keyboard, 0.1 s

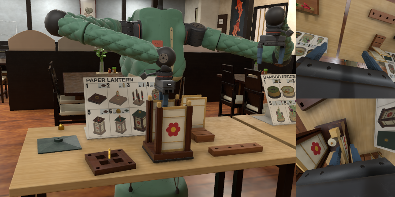R 70 293 1187, 0 100 0, -29 0 96, 30. L 585 106 1408, 0 100 0, -95 0 -30, 110. Base. Camera 473, 1 21 98, 100 -3 0

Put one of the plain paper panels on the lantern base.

R> r8
